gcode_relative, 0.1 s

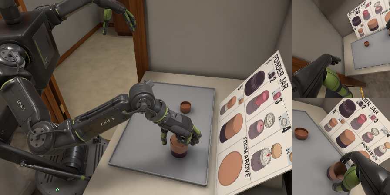R 589 -450 62, -1 -3 -100, 100 -8 -1, 73, tips 15 3 124, 24 91 125, 6 91 125, -10 41 65, -22 40 58. L 425 -32 282, 0 0 -100, -100 0 0, 96, tips 15 12 123, 21 -106 124, 4 -106 125, -13 -107 122, -28 -104 102. Camera 484 -900 624, 2 77 -63, 99 -9 -7

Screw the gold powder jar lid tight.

T1 G91 G1 X-0.9 Y0.2 Z-0.3 A0.4 B-0.1 C10.3 S73.2
